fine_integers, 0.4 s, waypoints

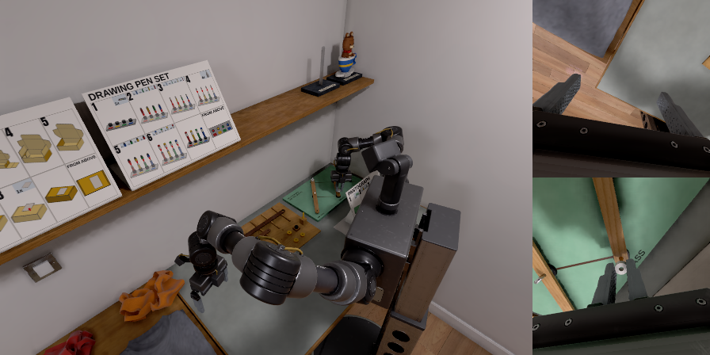R 356 -570 74, 1 0 -100, -88 -48 0, 16. L 447 448 360, 0 0 -100, 0 -100 0, 110. Base. Camera 7 826 1201, 42 -69 -59, -87 -49 -4
35602,-56988,7396,27024,-16020,94,1612,44677,44821,36037,31414,2,-7,11000,0,0,0

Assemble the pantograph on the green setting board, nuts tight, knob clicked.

35601,-57010,6825,27023,-16021,99,0,44667,44837,36034,31412,2,11,11000,-15,1,1
